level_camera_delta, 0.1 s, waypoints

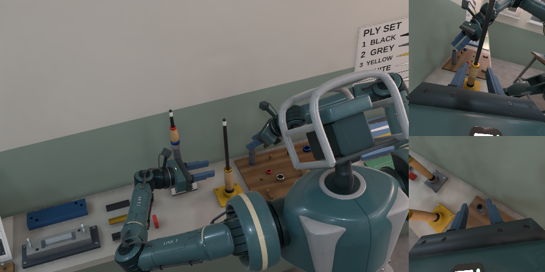R 73 1130 1374, -62 71 33, 47 0 88, 41. L -81 1093 1211, 92 15 36, 37 0 -93, 42. Base. Camera 1236, -5 62 78, 100 8 0

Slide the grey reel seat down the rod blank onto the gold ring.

R501502503501500500500 L500500500499500500500 B500500500
